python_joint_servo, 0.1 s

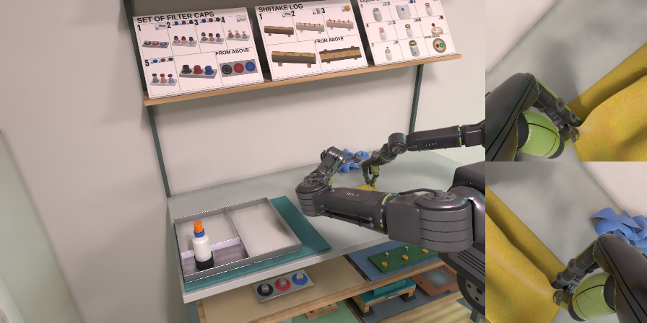R joints 88 24 -103 70 -110 50 -136, 640 -98 36, -6 0 -100, 97 22 -6, 0, tips 15 36 124, 24 47 124, 7 48 126, -10 43 56, -22 42 51. L joints 75 24 -79 71 51 -65 47, 642 113 37, -5 1 -100, -100 8 5, 0, tips 15 -37 124, 25 -47 125, 6 -46 124, -10 -43 56, -22 -42 51. Torso joints 411. Base. Camera -330 694 699, 88 -23 -41, -28 -95 -9
right.servo_j([1.541, 0.411, -1.796, 1.222, -1.917, 0.866, -2.369])
right.gripper.move(0.000)
right.move_thumb(0.015, 0.036, 0.124)
right.move_index(0.024, 0.047, 0.124)
right.move_middle(0.007, 0.048, 0.126)
right.move_ring(-0.010, 0.043, 0.056)
right.move_little(-0.022, 0.042, 0.051)
left.servo_j([1.310, 0.421, -1.385, 1.246, 0.895, -1.139, 0.816])
left.gripper.move(0.000)
left.move_thumb(0.015, -0.037, 0.124)
left.move_index(0.025, -0.047, 0.125)
left.move_middle(0.006, -0.046, 0.124)
left.move_ring(-0.010, -0.043, 0.056)
left.move_little(-0.022, -0.042, 0.051)
torso.move(0.411)
base.move(0.000, 0.000, 0.000)

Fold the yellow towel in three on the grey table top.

right.servo_j([1.543, 0.415, -1.796, 1.230, -1.920, 0.867, -2.364])
right.move_thumb(0.019, 0.070, 0.107)
right.move_index(0.018, 0.031, 0.117)
right.move_middle(0.004, 0.031, 0.114)
right.move_ring(-0.011, 0.042, 0.056)
right.move_little(-0.021, 0.041, 0.051)
left.servo_j([1.311, 0.425, -1.385, 1.255, 0.894, -1.143, 0.821])
left.move_thumb(0.020, -0.073, 0.106)
left.move_index(0.018, -0.031, 0.117)
left.move_middle(0.004, -0.031, 0.115)
left.move_ring(-0.011, -0.043, 0.056)
left.move_little(-0.021, -0.041, 0.051)
